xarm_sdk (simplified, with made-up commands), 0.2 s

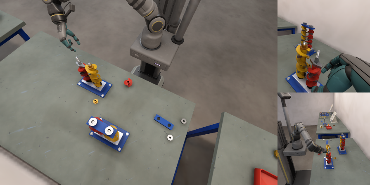R 407 -296 994, -11 49 -86, 98 22 0, 24, tips 13 14 104, 13 64 105, 6 37 62. Base. Camera 718 176 1502, -41 -12 -90, -44 89 8
arm.set_servo_cartesian([406.9, -296.3, 993.7, -179.8, -30.1, 102.4])
arm.set_gripper_position(249)
arm.move_thumb(12.6, 14.3, 104.1)
arm.move_index(12.9, 64.1, 105.1)
arm.move_middle(5.7, 36.9, 61.8)
base.move(0.0, 0.0, 0.0)

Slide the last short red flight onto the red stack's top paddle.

arm.set_servo_cartesian([404.4, -293.8, 995.5, -179.9, -29.9, 102.4])
arm.set_gripper_position(248)
arm.move_thumb(12.4, 14.1, 104.1)
arm.move_middle(5.7, 36.9, 61.9)
base.move(-26.5, 26.5, 0.0)
